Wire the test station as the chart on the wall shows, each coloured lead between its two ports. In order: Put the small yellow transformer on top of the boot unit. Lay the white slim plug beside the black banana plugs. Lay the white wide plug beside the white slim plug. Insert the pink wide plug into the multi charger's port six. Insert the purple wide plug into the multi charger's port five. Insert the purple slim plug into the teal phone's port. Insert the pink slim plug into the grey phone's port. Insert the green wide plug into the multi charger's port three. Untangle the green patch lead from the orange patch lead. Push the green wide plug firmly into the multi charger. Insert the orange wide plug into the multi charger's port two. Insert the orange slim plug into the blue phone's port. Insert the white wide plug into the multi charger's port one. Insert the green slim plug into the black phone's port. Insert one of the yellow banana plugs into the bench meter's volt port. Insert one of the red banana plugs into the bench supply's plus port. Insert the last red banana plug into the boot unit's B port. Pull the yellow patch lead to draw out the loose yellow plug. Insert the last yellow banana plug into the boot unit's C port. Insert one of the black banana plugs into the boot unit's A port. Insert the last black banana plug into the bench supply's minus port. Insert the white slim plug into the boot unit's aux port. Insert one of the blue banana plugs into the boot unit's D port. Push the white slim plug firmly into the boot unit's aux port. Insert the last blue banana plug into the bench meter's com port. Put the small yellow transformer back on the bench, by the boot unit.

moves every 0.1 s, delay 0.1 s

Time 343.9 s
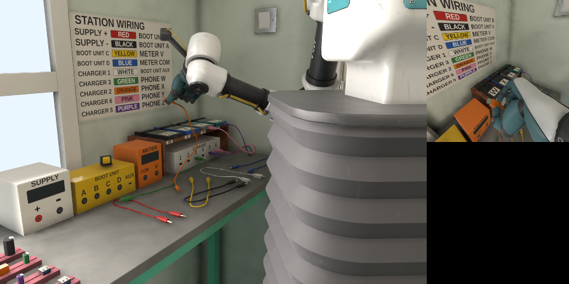C513 R470532494443579522523489597005t518533606i518560609m506545563r490543556l478542551e564529472

R517539527498501491500i502491495
R518539528498502491500
R520538529498502490500
R523536528497502490500
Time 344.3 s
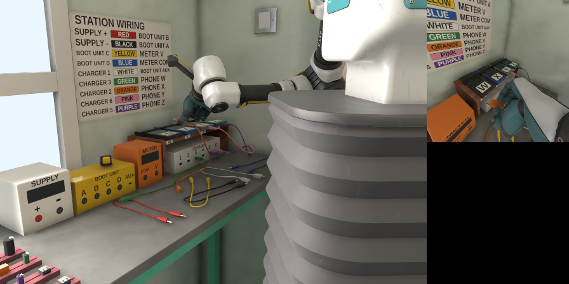C513 R478548506453586520523490597005t518533606i518560609m506545563r490543556l478542551e573514487

R525537526497502489500
R527537525497502489500
R527537523497501489500
R524535521498499491500i501492496
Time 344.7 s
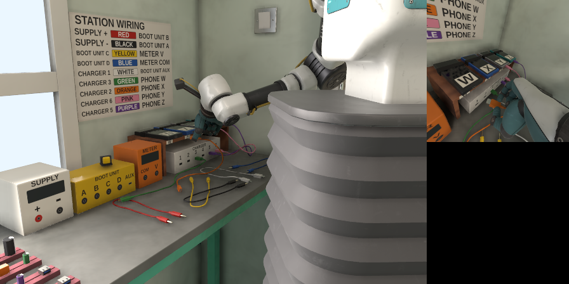C513 R487563517466592518524490596005t518533606i518560609m506545563r490543556l478542551e576505494

R519532517499496493500i501491495
R512525512500496496500
R506516507500496498500
R502507503t500506496i501492496
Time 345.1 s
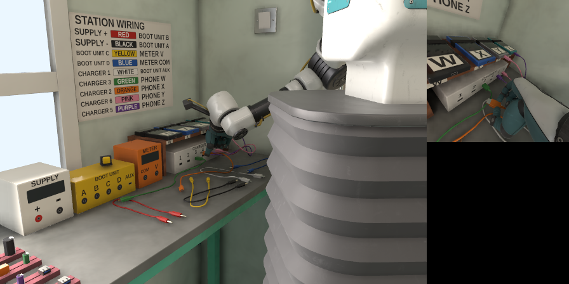C513 R496576524475595516520489597005t518533606i518560609m506545563r490543556l478542551e579506492

Rt500503498i501495498
R499499499t500502498i501496498
hold
Rm500499501
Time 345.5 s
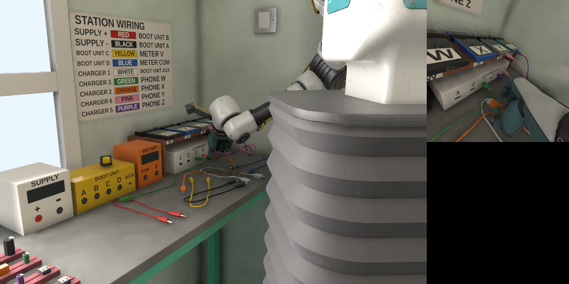C513 R496578525475596515518489598005t518533606i518560609m506545563r490543556l478542551e579506492

hold
hold
R497499499
hold
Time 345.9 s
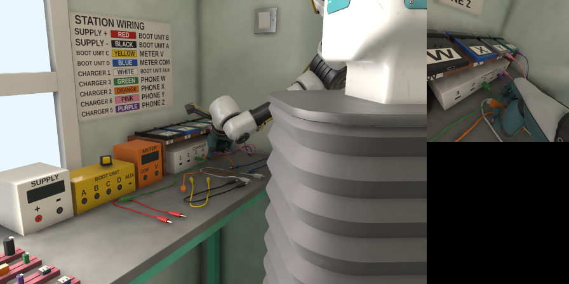C513 R496578525475596515518489598004t518533606i518560609m506545563r490543556l478542551e579506492

hold
hold
R496499502500503500500
R493499504499506501500
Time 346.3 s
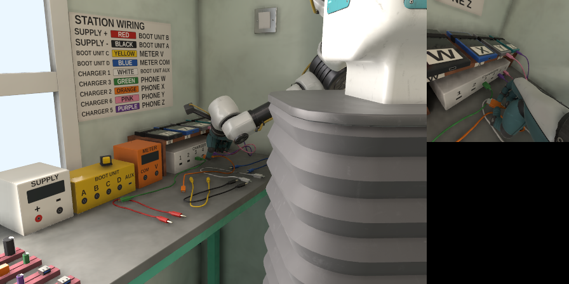C513 R496578525475596515518489598004t518533606i518560609m506545564r490543556l478542551e579507491

R489500505499512502500
R487502506499516502500
R485504506498520502500
R485506506498521502500
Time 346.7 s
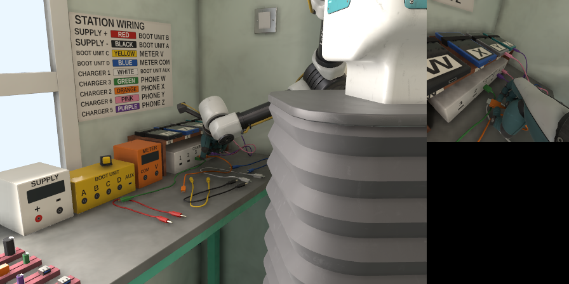C513 R492579528475595518535492593004t518533606i518560609m506545564r490543556l478542551e574514487

R486507505498519502500
R487508504499516502500
R490508503500510502500
R494507502
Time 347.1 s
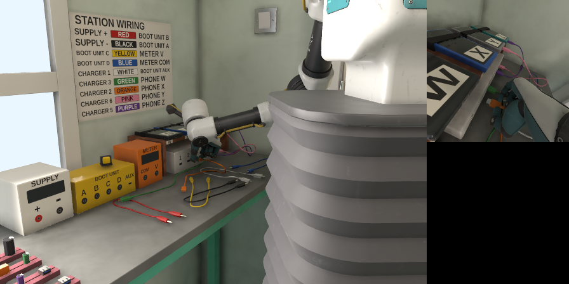C513 R486583530477595521556496582004t518533606i518560609m506545564r490543556l478542551e561523479

R498504501
hold
hold
hold
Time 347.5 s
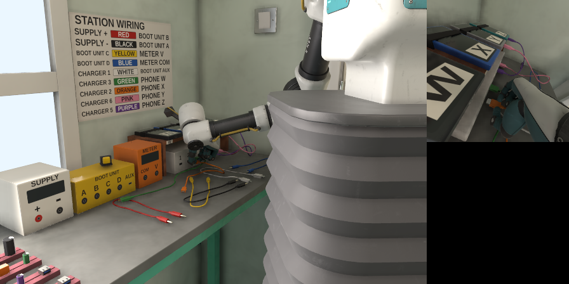C513 R485585531477595521558496581004t518533606i518560609m506545564r490543556l478542551e558525477

hold
hold
R501498499
hold
hold
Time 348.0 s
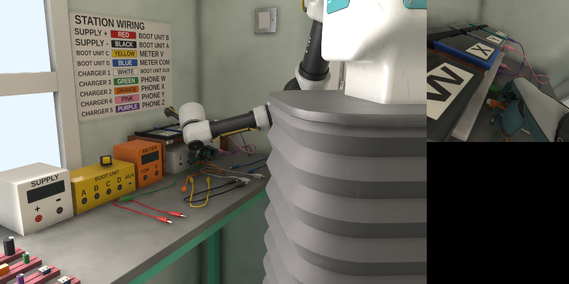C513 R485585531477595522558496582004t518533606i518560609m506545564r490543556l478542551e558525477

hold
R498499501
R496499502501501500500
R494499503
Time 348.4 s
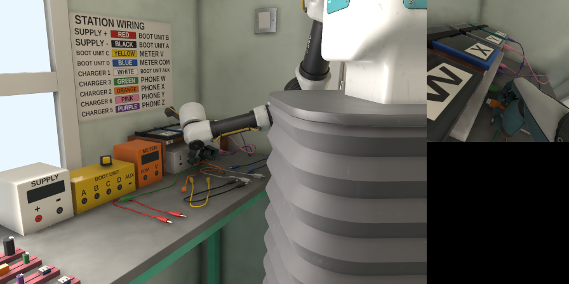C513 R486585531477595522558496582004t518533606i518560609m506545564r490543556l478542551e558525477

R494499502
R494499502500503500500
R495499502500506500500
Rt501503498i501494498
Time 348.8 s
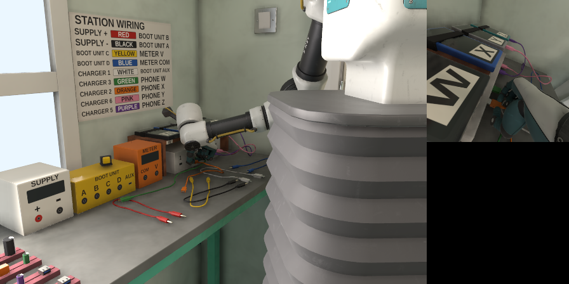C513 R484585532478595523559495580004t517533605i518560608m506545564r490543556l478542551e555526476

Rt501504498i501493497
Rt501505497i501492496m500501499
Rt501506497
Ri502491495
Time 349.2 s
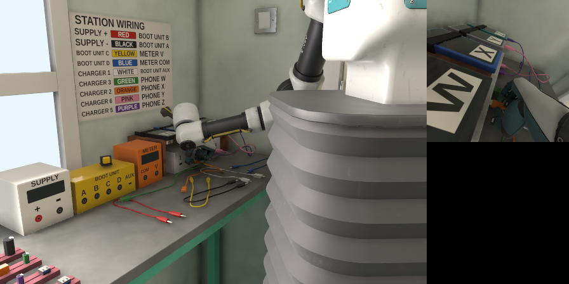C513 R483585533478595524563495578004t517534605i518560609m506545563r490543556l478542551e553526475

Rt502507496i502490495
hold
hold
R501499498500497500500t501509495i502489494
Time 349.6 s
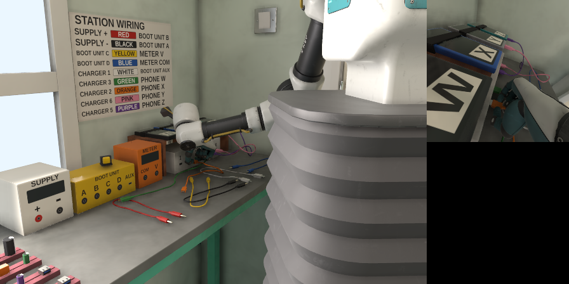C513 R483585533478595524563495578005t517534605i518560609m506545563r490543556l478542551e553526475

R505499496500495500500i502488494
R509499493500495500500t501509495
R512498491500497500500t501506497i502491496
R513495491500493499500t500503498i501494497
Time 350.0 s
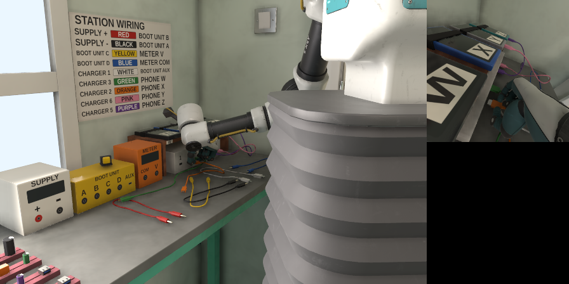C513 R485585531477595523559495581005t518533605i518560609m506545563r490543556l478542551e557526476

R512492493501488498500t500503498
R512490494501485498500
R512490494501485498500
R512490494501484498500
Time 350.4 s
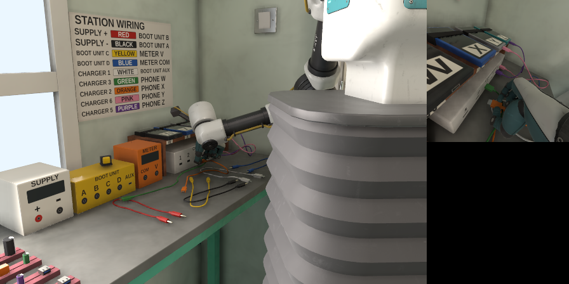C513 R490583529476595520545493589005t518533606i518560609m506545563r490543556l478542551e566522480

R512491494501484498500
R512490494501484498500
R510490495501486498500
R506493496501490498500
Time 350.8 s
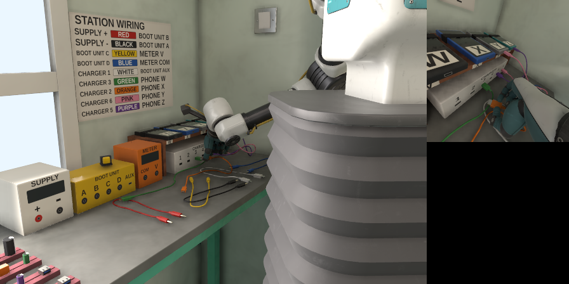C513 R495579527475595516526490596005t518533606i518560609m506545563r490543556l478542551e576512488

hold
hold
hold
hold
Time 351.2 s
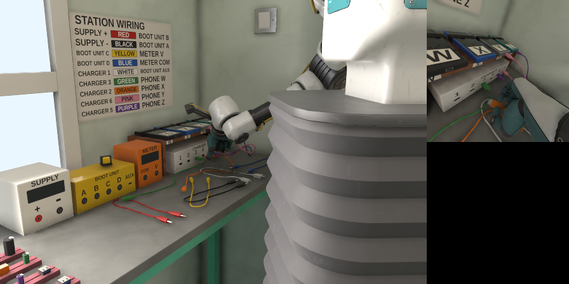C513 R496578526475596515519490598005t518533606i518560609m506545563r490543556l478542551e579507491

R496499501500503501500
R493500503499506503500
R488501505499510505500
R485502505498514507500
R483504505498517508500
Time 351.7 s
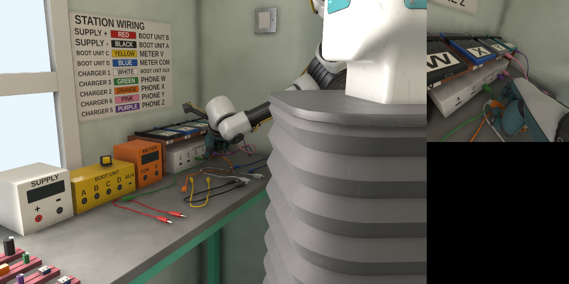C513 R494579528472595516526491596005t518533606i518560609m506545563r490543556l478542551e577510490

R483506505499518509500
R485508505500517508500
R487509505501514507500
R490508504501508504500
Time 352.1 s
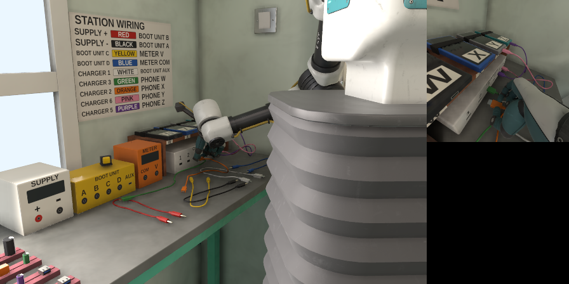C513 R487581530466592521548498588005t518533606i518560609m506545563r490543556l478542551e569520482

R494507502
R497504500
R499501499500500500500
hold
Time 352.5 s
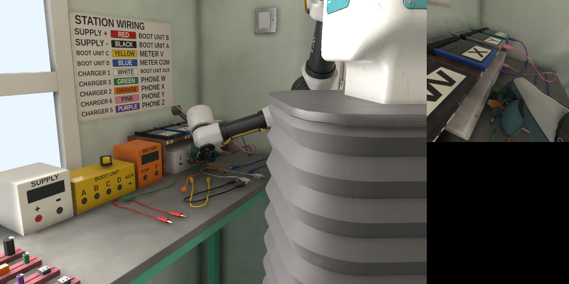C513 R484585531465590524555499584005t518533606i518560609m506545563r490543556l478542551e564524478

R500498499
hold
R499498500
R497498501500501500500
R496497502
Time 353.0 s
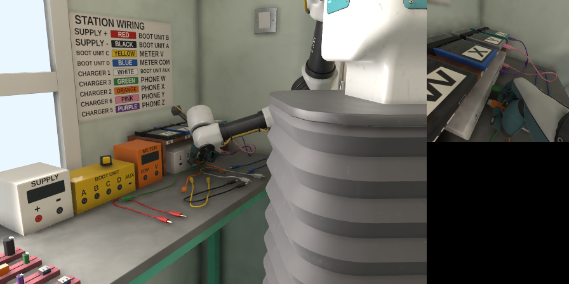C513 R484585531465590524555499584005t518533606i518560609m506545563r490543556l478542551e564524478

R495498502
R495498502500502500500
R495499502500505500500
R495499502500505500500t500504498i502493496
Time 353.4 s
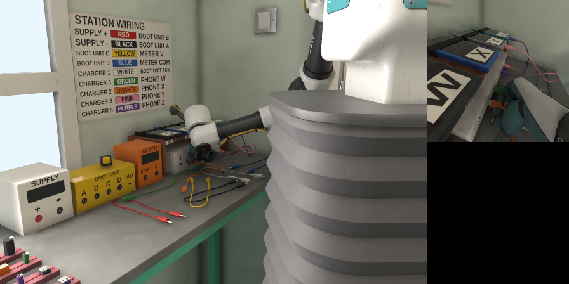C513 R483585532465591524556500583005t518533606i518560609m506545563r490543556l478542551e561524478

Rt500505497i502492495
Rt501506497i502491495
Rt501507496i502489494
Rt501509495i502488493
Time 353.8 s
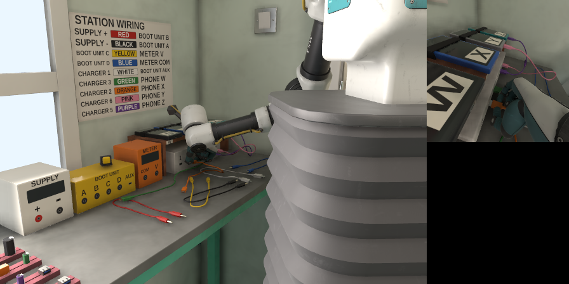C513 R482585533466591526560500580005t517533606i519560609m506545563r490543556l478542551e559525477

Rt501512494i502486491
R496498501501502500500t502518489i503480486m500499501
R495498501500503500500t503520488i504479485
R494498502500504500500t504521487i505477484
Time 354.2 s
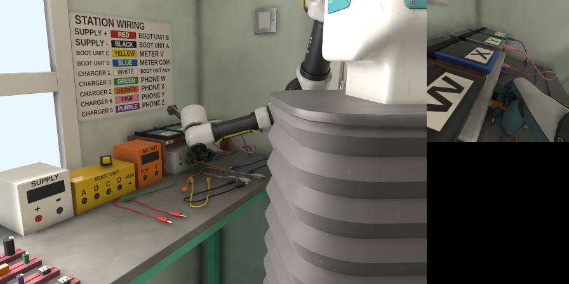C513 R482585533467591526560499580004t517533606i519560609m506545563r490543556l478542551e558525476

R494498503500503500500m500500499
R494498503
R495498502
hold
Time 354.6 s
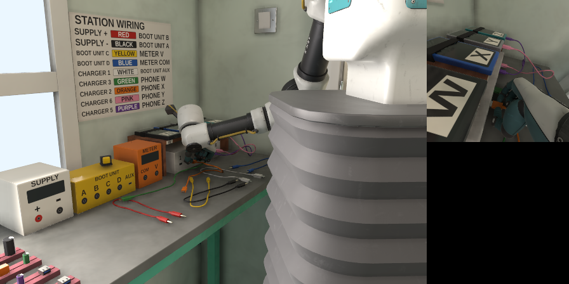C513 R482584533468591528564499577004t516534605i518560609m507545563r490543556l478542551e556526476

hold
R497498501t504516491i504481488
R498498500t501506498i501493497
R499498499t500499500i500501500
R501499498500499499500t500496500i500503500
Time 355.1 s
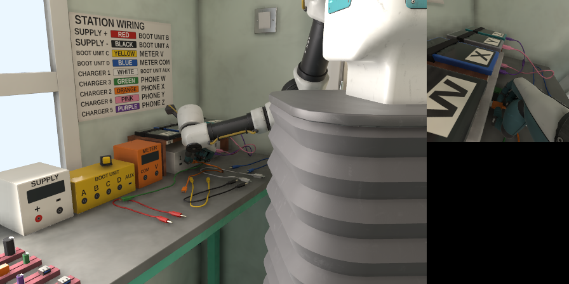C513 R482584533468591528564499577004t516534606i518560609m507545562r490543556l478542551e556526476

R507500494499496490500t500495500i499505500
R513501490497492482500t502503500i501495497m500499512r500497510l501497508
R511501491498493484500t503513496i502487493m500499509r500497508l501497507
R505500495499497492500t503520491i504480488m500500504r500499503l500499503
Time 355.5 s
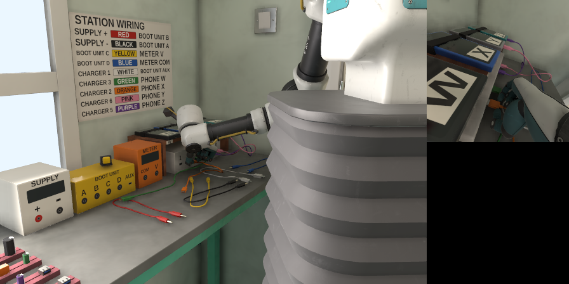C513 R484585532477594525559493580008t516531606i518563609m507544565r490542558l478541553e556526475

Rt503520489i504481488m500500497r500500497l500500498
Rt502512493i502489494
R499498500t501508496i501492496m500500497r500500497l501501498
R498498500t501505497i501494497m500500497l501501498
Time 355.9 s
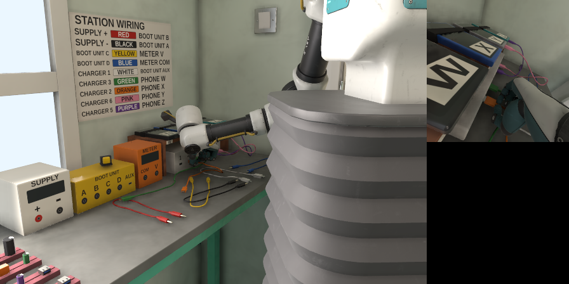C513 R486585531483596524556490582000t518538605i519555606m507543568r490540561l479539555e556527474

R497498501m500500497r500501497l501501498
R494498502500501500500t501508495i501492495m500500497l500501498
R492498503500502500500t502510494i502490494m500501498
R491497504500503501500t503512492i503488492r499501498l500501499
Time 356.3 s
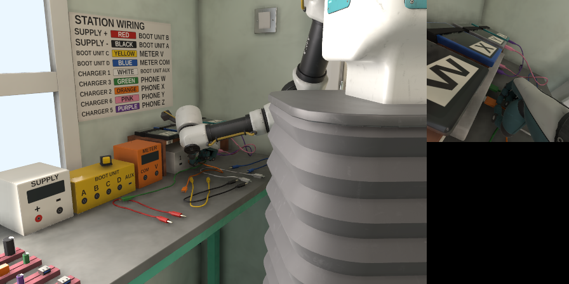C513 R486585531483596524557490582000t517538605i519555606m507543565r490541558l479541553e555527474

R490497505501502501500t503514491i503486491m500501499l500501499
R490498505501502500500t503516489i503485489r500501499
Rt504517489i504484488r500501499
Rt504520488i504481488
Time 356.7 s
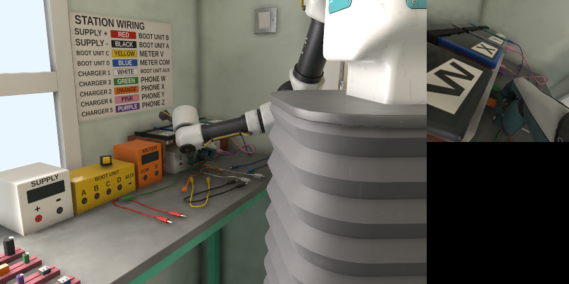C513 R485586531484596524560489580000t516538604i519555606m507545563r490542556l478542551e552528473

R492498504500500501500
hold
R492498504
R494498502t502510494i502489494
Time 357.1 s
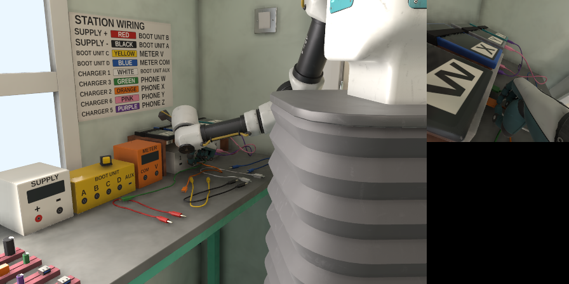C513 R485585531484596525560489579000t516539605i519555607m507545563r490543556l478542551e551528473

R497498500t500500499i500499500
R498498499t499498500i499502500
R498497499t499495501i499504500
R499494498t500491501i498510500m500499503r500499502l500499501
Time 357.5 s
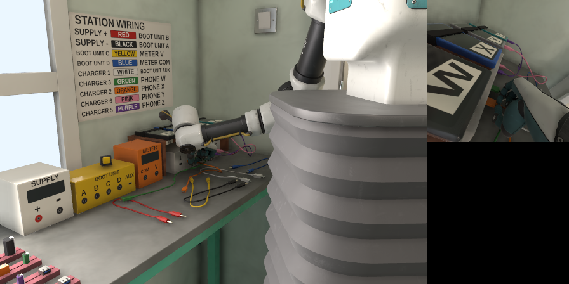C513 R485585531484596525560490579000t516539605i519555607m507545563r490543556l478542551e552528473

R500488498t501492501i498511501m500500506r500497503l501498505
R504483493500498500500t501496500m500499507r500498506l500499504
R508479485500495500500i500501500m500500506r500499504l501497504
R508478477500488500500i500498500m500500505l501498503
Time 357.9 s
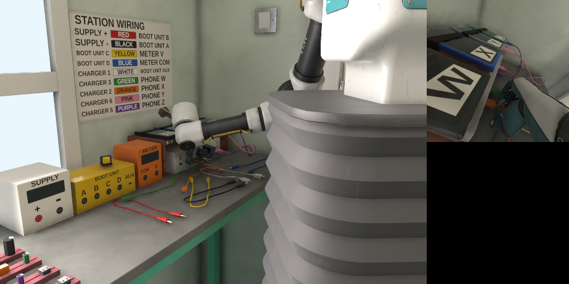C513 R485582530483596525560490580011t517530606i517567608m507544568r490540559l478540555e554527475

R503479472500478500500r500500502l501499503
R497482471500471500500r500500502l500501503
R492486472500467500500i500499500m499500501r500500502l500500501
R490489474500467500500r500500502l500500501
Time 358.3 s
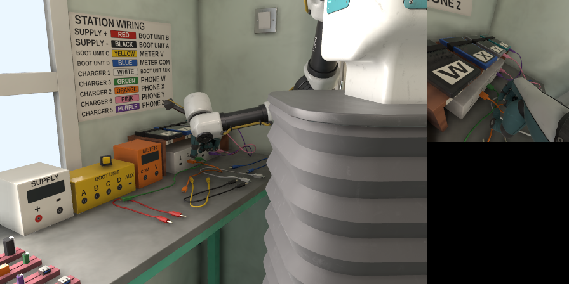C513 R486575521478595520538490592010t517530606i517565608m507544573r490540563l479539558e567522480

R490491476500467500500t501500501m500500501r500500502
R489492477500467500500r500500502
R489494478500467500500
R488497478500468500500
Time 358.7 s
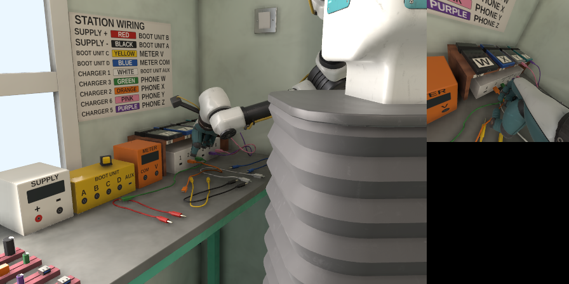C513 R483571511472595509495489599009t518530607i518564608m506544574r490540565l479539559e577514486

R488498479500467500500
R488499479500467500500
R488499479499467500500
R488500479499468500500
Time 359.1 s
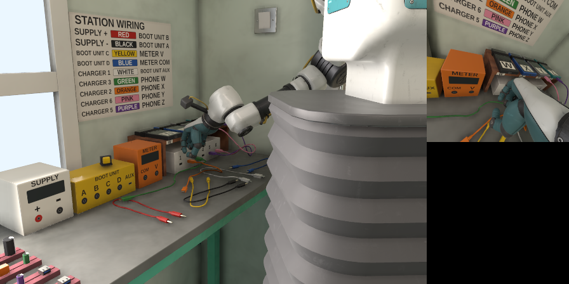C513 R479571503471596496453489587009t518530607i518564608m507544574r490540566l479539559e580502494

R488501479500467500500
R488501480500469500500
R487501480500470500500
R488501481500474500500
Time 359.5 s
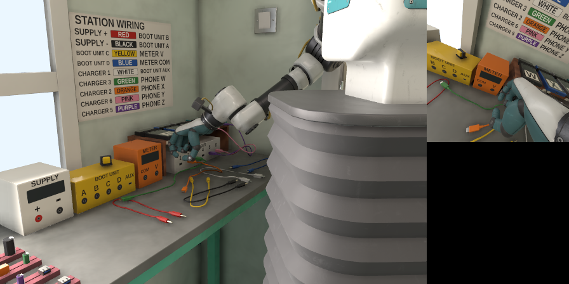C513 R475571494476596484420489559009t518530607i518564608m507544574r490540566l479539559e578493500

R489500483499478500500
R491500485500481500500
R491500486500483501500
R492502485500484501500
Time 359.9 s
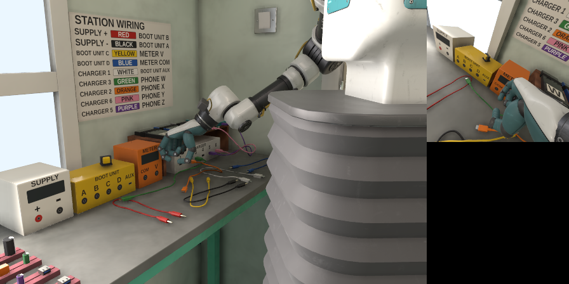C513 R471572487482596477406490531009t518530607i518564608m507544574r490540566l479539559e576495499

R492502485500484500500
R492502484501485500500
R492502484501486500500
R493502485500489500500
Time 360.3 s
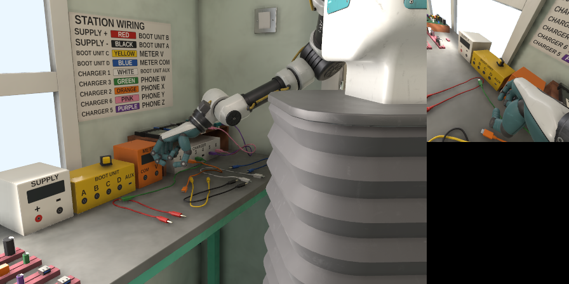C513 R469573481486595474401489511009t518530607i518564608m507544574r490540566l479539559e574500498

R494501488500491499500
R497500492500495499500
hold
R500499498500499500500
